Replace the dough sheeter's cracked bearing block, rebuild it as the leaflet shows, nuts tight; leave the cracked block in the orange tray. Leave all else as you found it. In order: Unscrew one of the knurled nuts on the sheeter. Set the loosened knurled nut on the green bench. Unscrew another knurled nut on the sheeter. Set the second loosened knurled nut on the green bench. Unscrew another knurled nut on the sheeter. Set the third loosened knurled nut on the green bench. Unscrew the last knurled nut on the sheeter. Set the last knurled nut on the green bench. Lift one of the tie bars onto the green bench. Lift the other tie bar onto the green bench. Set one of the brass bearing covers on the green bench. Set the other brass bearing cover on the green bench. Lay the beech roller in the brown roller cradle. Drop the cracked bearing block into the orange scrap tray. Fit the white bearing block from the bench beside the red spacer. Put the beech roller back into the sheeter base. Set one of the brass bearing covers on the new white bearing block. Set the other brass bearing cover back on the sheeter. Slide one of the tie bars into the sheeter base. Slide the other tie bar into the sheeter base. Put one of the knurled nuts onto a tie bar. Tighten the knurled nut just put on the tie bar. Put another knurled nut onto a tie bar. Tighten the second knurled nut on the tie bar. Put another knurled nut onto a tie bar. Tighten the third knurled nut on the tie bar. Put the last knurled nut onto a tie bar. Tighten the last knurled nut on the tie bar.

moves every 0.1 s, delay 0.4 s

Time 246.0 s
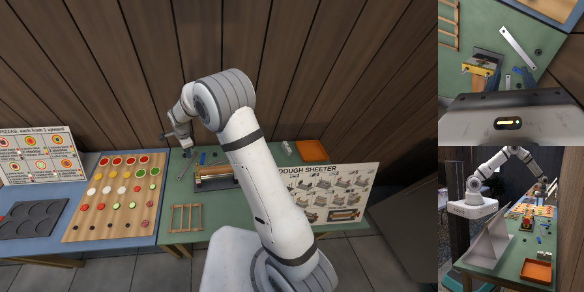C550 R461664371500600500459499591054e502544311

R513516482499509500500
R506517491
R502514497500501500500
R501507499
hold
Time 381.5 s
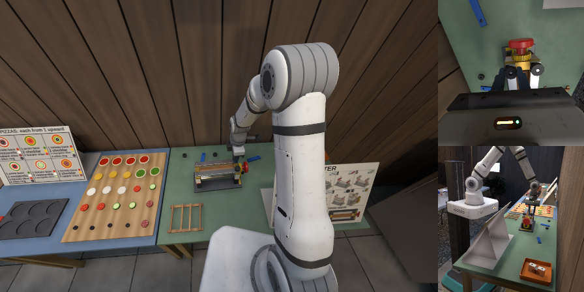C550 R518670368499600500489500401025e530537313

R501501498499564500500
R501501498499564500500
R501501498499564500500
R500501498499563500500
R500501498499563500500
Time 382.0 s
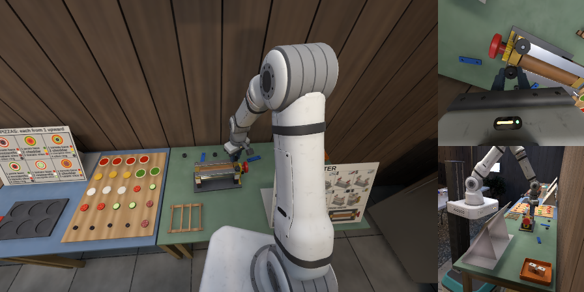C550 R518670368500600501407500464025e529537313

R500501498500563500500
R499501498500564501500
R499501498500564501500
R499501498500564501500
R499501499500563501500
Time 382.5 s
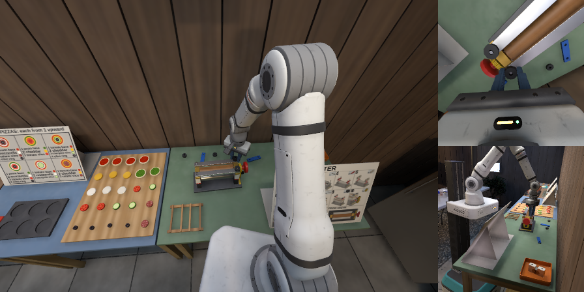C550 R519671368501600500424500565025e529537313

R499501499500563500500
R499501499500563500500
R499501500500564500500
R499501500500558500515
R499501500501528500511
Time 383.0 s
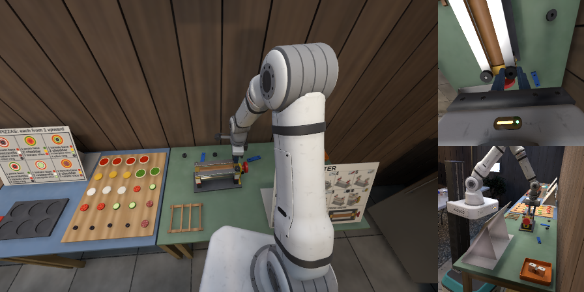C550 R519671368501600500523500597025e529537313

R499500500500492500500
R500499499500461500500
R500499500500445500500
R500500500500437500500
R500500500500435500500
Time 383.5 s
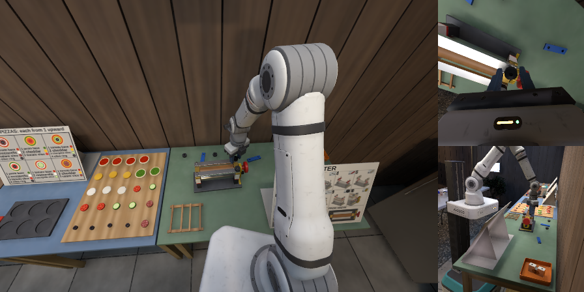C550 R518671367500600500576500565038e529537313

R500500500500435500500
R500499500500436500500
R500499500499436500500
R500500499499436500500
R500500500500435500500
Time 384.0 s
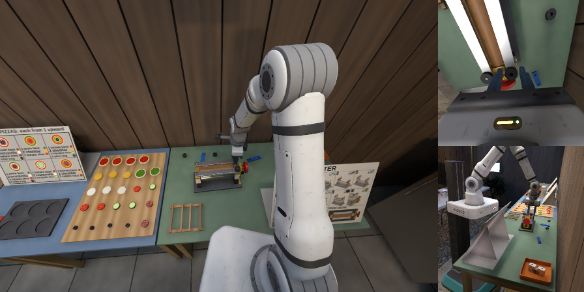C550 R519671368500600500482500598036e529537313

R500500500500435500500
R500499500500436500500
R500499500500436500500
R500499500500436500500
R500499499500435500500
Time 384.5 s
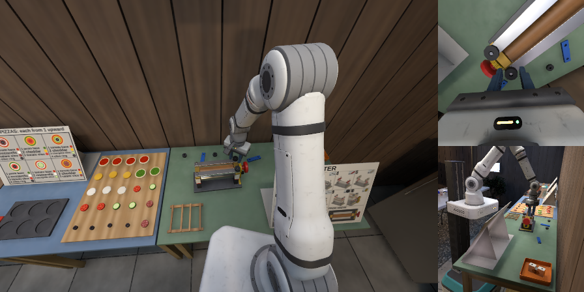C550 R519671368500600500404500527036e529537313

R500500499500435500500
R500500500500435500500
R500500500500436500500
R500499500500436500500
R500499500500436500500
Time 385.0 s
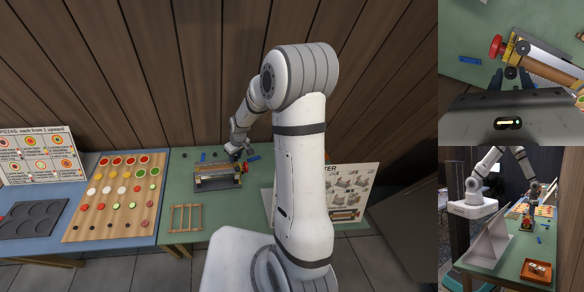C550 R518670368500600500433500425036e529537313

R501499500500435500500
R500500500500435500500
R500500500500436500500
R500500500500436500500
R500499500500440500500
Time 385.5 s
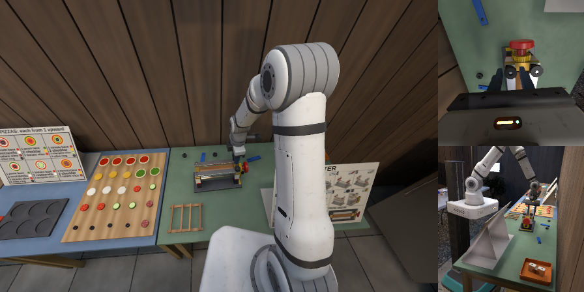C550 R518670368500600500527500404036e529537313

R500499500500460500500
hold
R500500500500497500500
hold
hold
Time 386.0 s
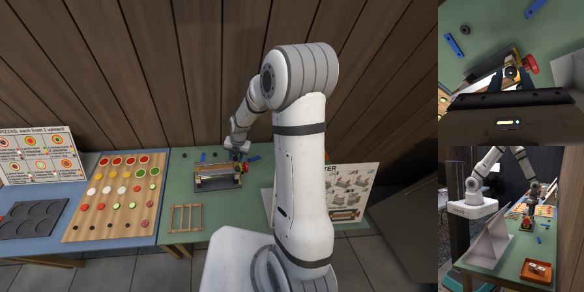C550 R518670368500600499598500481036e529537313

R500500500500512500464
R500500500500526500500
R500500500500543500500
R500500500501555500500
R500500500501563500500
R500500500500564500500
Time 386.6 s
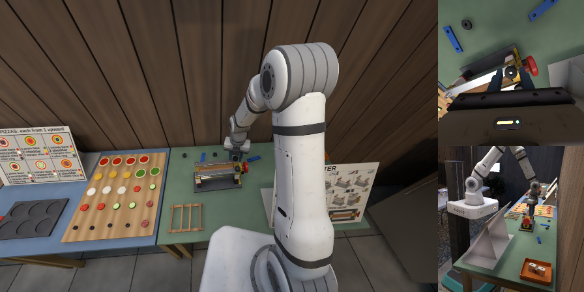C550 R518670368500600499595500468033e529537313

R500500500500565500500
R500500499500565500500
R500500499500565500500
R500500499500564500500
R500500499500564500500
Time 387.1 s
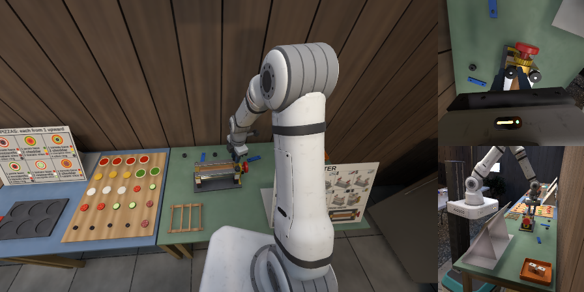C550 R518670368500600500521500402027e529537313

R500500499500564500500
R500500499500565500500
R500500499500565500500
R500499499500565500500
R500499499500564500500
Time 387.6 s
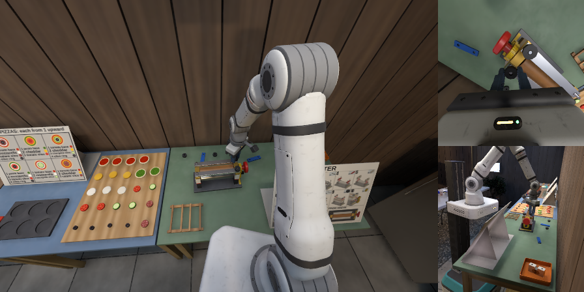C550 R518670368500600500422500438027e529537313

R500500499500564500500
R500500499500564500500
R500500499500565500500
R500500499500565500500
R500500499500565500500
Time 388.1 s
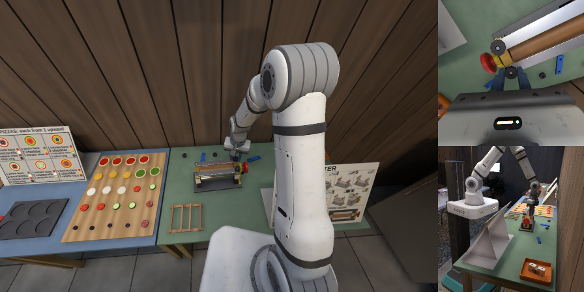C550 R519670368500600500410500543027e529537313

R500500499500564500500
R500500499500564500500
R500500500500564500500
R500500500500565500500
R500500500500559500515
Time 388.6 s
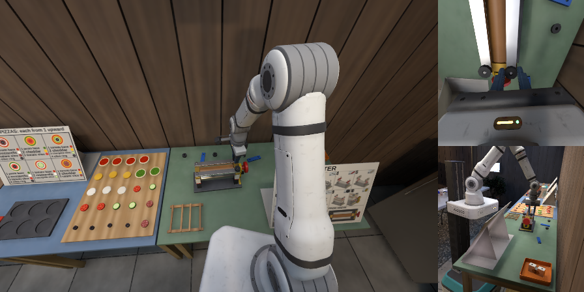C550 R519670368500600500488500599027e529537313

R500500500500528500509
R500500500500492500500
R500500500500461500500
R500499499500445500500
R500499499500437500500
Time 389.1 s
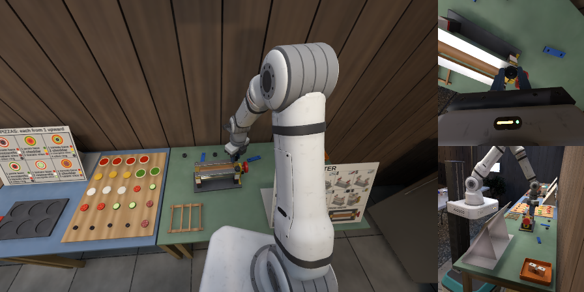C550 R518670368500600500580500559027e529537313

R500499500500436500500
R500500500500435500500
R500500500500435500500
R500500500500436500500
R500500500500436500500
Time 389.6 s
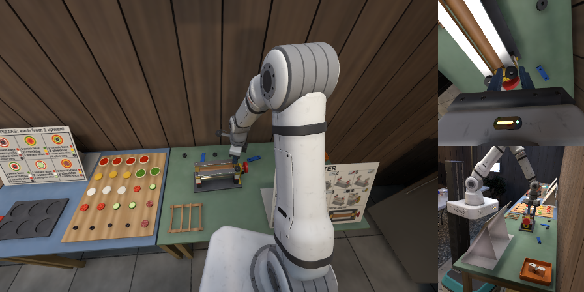C550 R519670367500600500516500599036e529537313

R500500500500436500500
R500500500500435500500
R500500500500435500500
R500500500500435500500
R500500500500436500500
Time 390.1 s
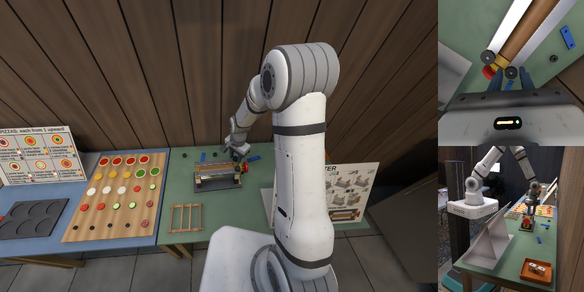C550 R519670368500600500412500548036e529537313

R500499500500436499500
R500500500500436499500
R500500500500435500500
R500500499500435500500
R500499500500436500500
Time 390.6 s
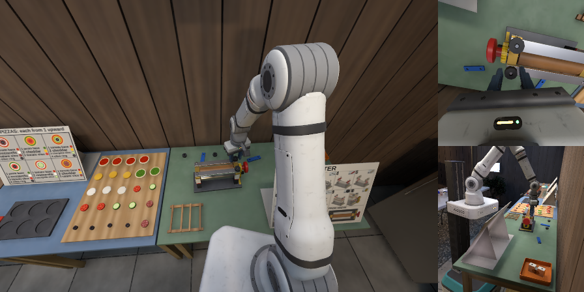C550 R518670368500600500418500442036e529537313

R500499500500436500500
R500500500500436500500
R500500500500435500500
R500500500500435500500
R500500500500436500500
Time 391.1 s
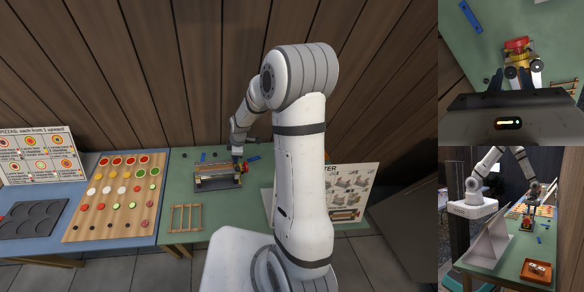C550 R518670368500600500516500401036e529537313

R500500500500440500500
R500499500500460500500
hold
hold
hold
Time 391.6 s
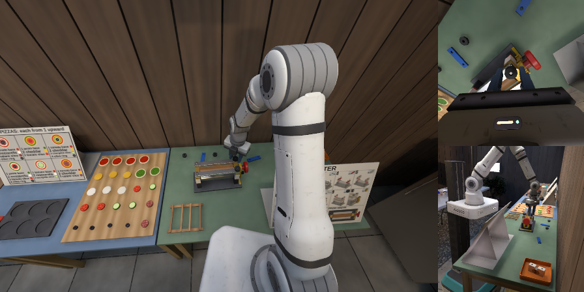C550 R518670368500600500595500469036e529537313

R500500499500512501464
R500500499500525500500
R500500500500543500500
R500500500500555500500
R500500500500563500500
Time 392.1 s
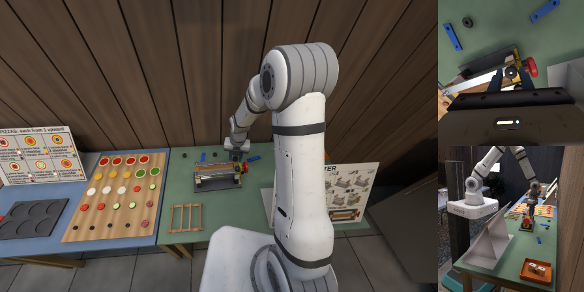C550 R518670368500600500599500483036e529537313

R501500500500564500500
R501500500500565500500
R501500500500565500500
R501500499500565500500
R501500499500564500500
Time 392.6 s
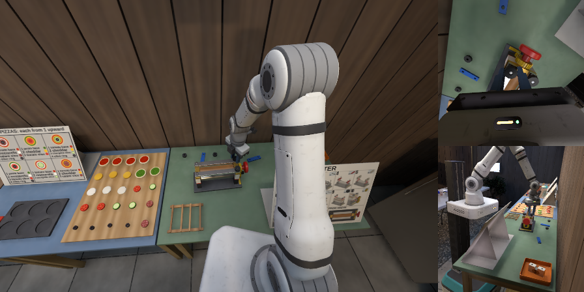C550 R518670368500600500543500409027e529537313

R501500499500564500500
R501500499500564500500
R501500499500565500500
R501500498500565500500
R501500498500565500500
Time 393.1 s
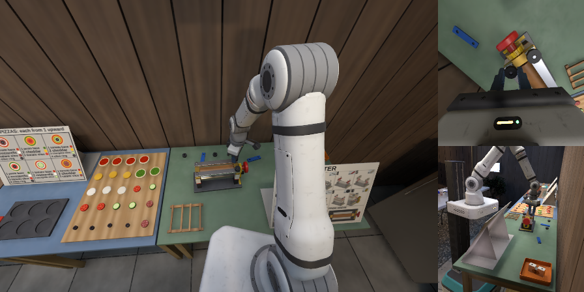C550 R518670368500600500437500422027e529537313

R500500498500564500500
R500500498500564500500
R500500498500564500500
R500500498500565500500
R500500499500565500500
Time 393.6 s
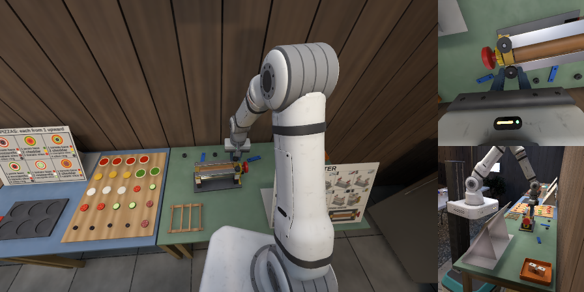C550 R519670368500600500403500522027e529537313

R500500499500565500500
R499500499500564500500
R499500499500564500500
R499500500500564500500
R499500500500565500500
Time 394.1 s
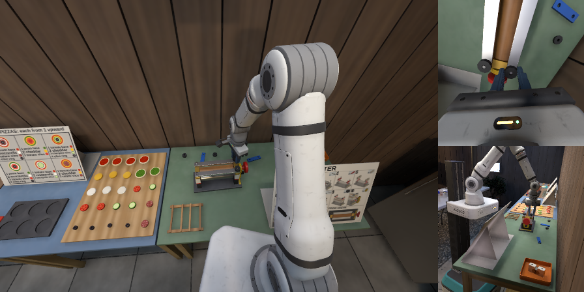C550 R519670368500600500467500594027e529537313

R499501500500559500515
R499501500500528500509
R500501500500492500500
R500500500500461500500
R500499500500445500500
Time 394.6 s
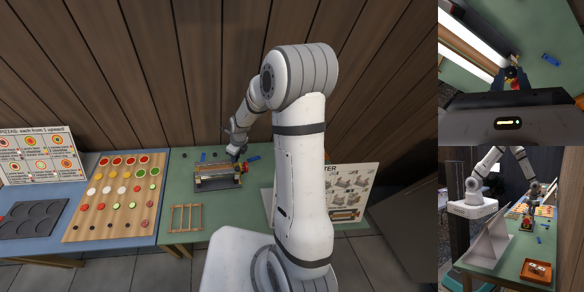C550 R518671368500600500570500572027e529537313

R500499500500437500500
R500499500500436500500
R501500500500435501500
R500500500500435501500
R500500500500436500500
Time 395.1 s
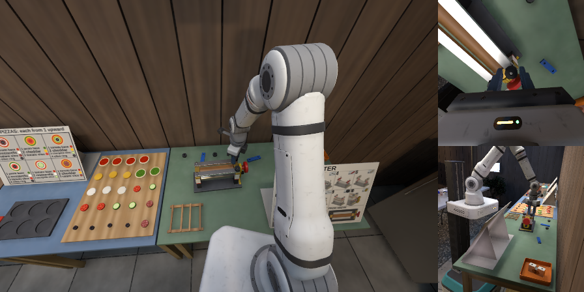C550 R518671368500600500537500593036e529537313

R500500499500436500500
R500500499500435500500
R500500500500435500500
R500499500500436500500
R500499500500436500500
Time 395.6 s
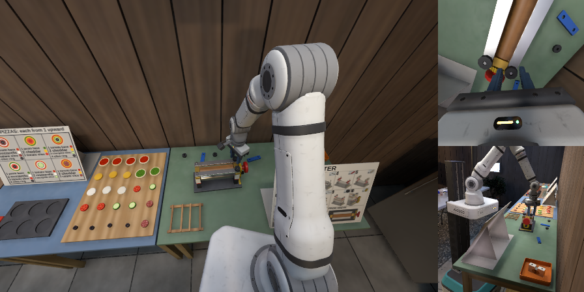C550 R519671368500600500425500566036e530537313

R500500500500436500500
R500500500500435500500
R500500500500435500500
R500499500501435500500
R500500500501436500500
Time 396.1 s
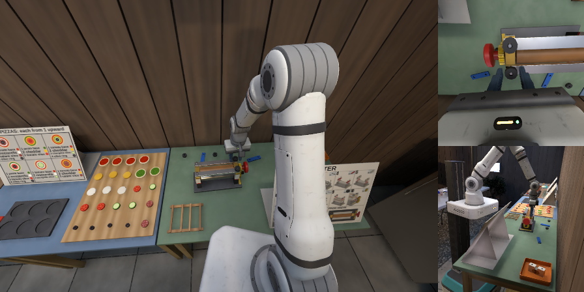C550 R519671368500600500408500462036e529537313

R500500500500436500500
R500500500500436500500
R500500500500436500500
R500500499500435500500
R500500499500435500500
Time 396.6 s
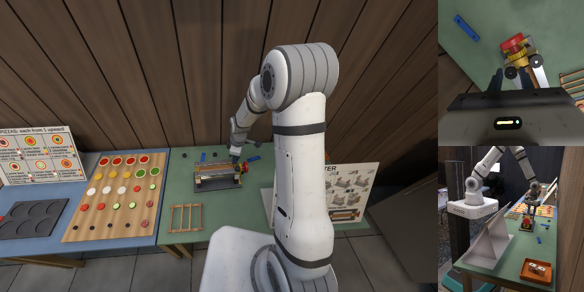C550 R518671368500600500483500402036e529537313

R500500500500436500500
R500499500501440500500
R500499500500460500500
R500500500500483500500
hold
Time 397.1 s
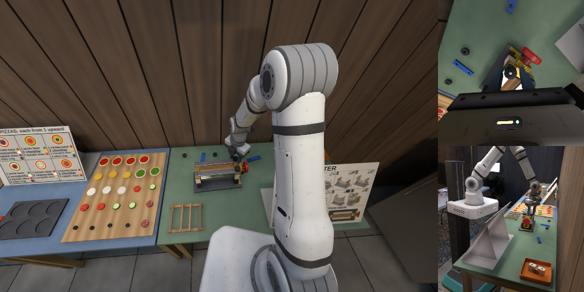C550 R518671368500600499581500441036e529537313

R500500500
hold
hold
R500500500500512500464
R500500500500526500500
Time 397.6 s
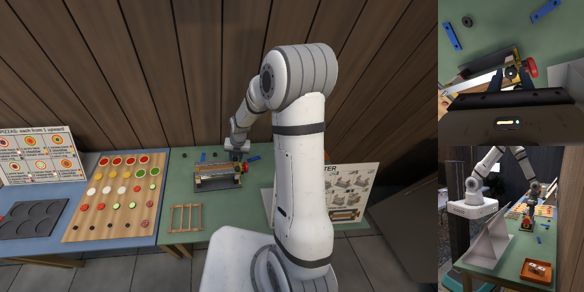C550 R518671368500600500599500484036e529537313

R500500500500543500500
R500500500500555500500
R501500500500562500500
R501500500500564500500
R501500500500565500500
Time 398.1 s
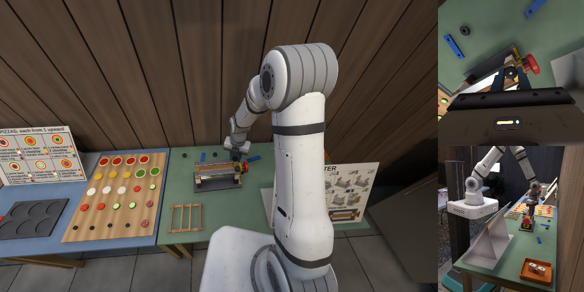C550 R518671368500600500589500454026e529537313

R501500500500565500500
R501500500500565500500
R501500500500564500500
R501500499500564500500
R501500499500565500500
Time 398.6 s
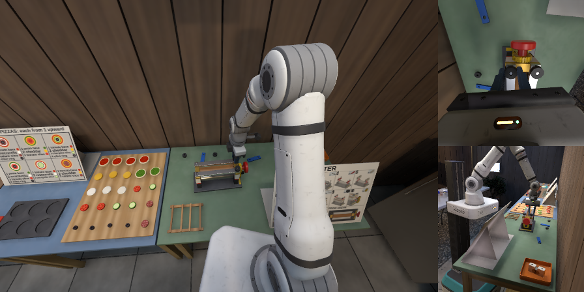C550 R518671368500600500499500400026e529538313

R501500499500565500500
R501500499500564500500
R501500499500564500500
R500500499500565500500
R500500499499565500500
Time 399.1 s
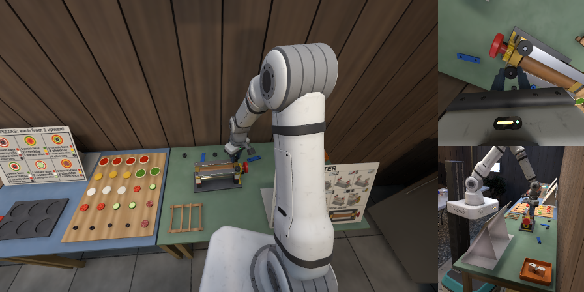C550 R518671368500600500410500457026e529537313

R500500499499564500500
R500500499500564500500
R500500499500565500500
R500500499500565500500
R500500499500564500500
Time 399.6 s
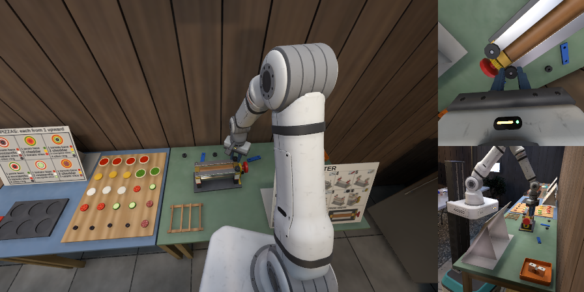C550 R519671368500600500415500553026e529538313

R500500499500564500500
R500500499500565500500
R500500500500565500500
R500500500500559500515
R500500500500528500510
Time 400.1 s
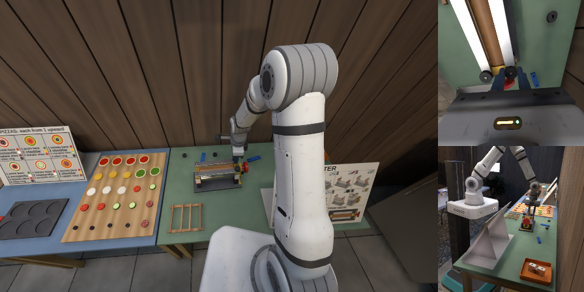C550 R519671368500600500510500599026e529537313

R500500500500492500500
R500500500500461500500
R500500500500444500500
R500499500500437500500
R500499500500436500500
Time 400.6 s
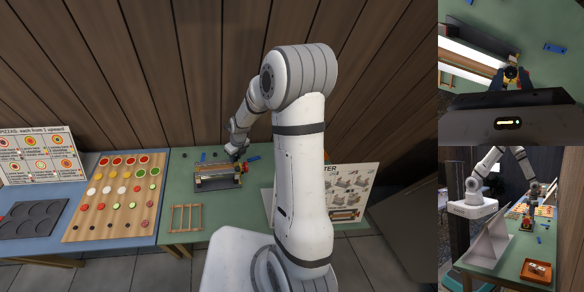C550 R518671368500600500576500565036e529538313

R500499499500436500500
R500500499500435500500
R500500500500435500500
R500500500499436500500
R500500500499436500500
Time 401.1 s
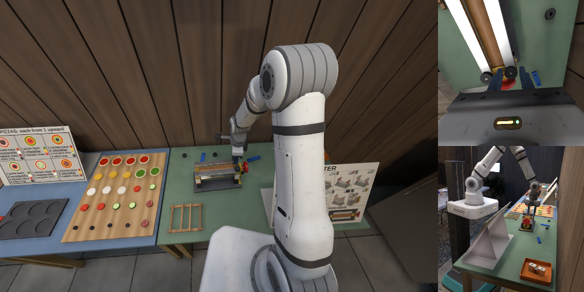C550 R519671368500600500483500598036e529537313

R500500500500435500500
R500499500501435500500
R500499500500436500500
R500500500500436500500
R500500500500436500500
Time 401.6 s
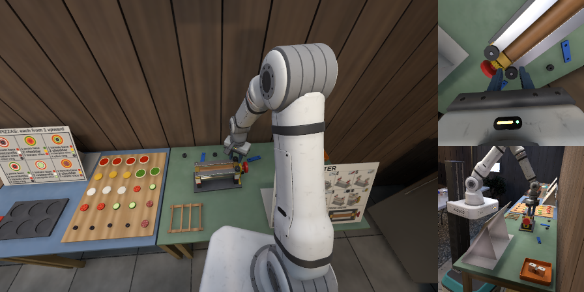C550 R519671368500600500404500527036e529538313

R500500500500435500500
R500500499500435500500
R500500500500435500500
R500500500500436500500
R500500500500436500500
